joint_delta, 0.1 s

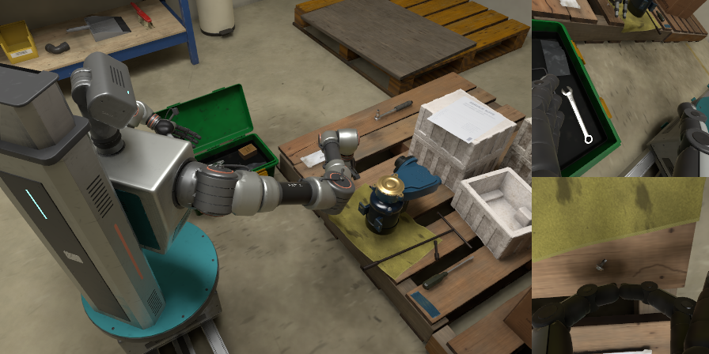R joints 51 45 -64 70 67 -79 -119, 630 -477 173, -2 1 -100, -76 65 2, 0, tips 0 -10 128, 23 98 134, 0 6 130, -23 95 135. L joints 14 15 -9 120 78 -97 73, 487 98 338, -3 -86 -51, -87 -23 43, 126, tips 0 76 145, 23 -74 147, 0 -74 147, -23 -74 147. Torso joints 134. Base. Camera -503 -642 1399, 63 27 -72, 35 -93 -4

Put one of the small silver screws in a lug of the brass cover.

R486491532495479489737518t500491501i500504496m500511501r500508493 Lt500500500 B500500500
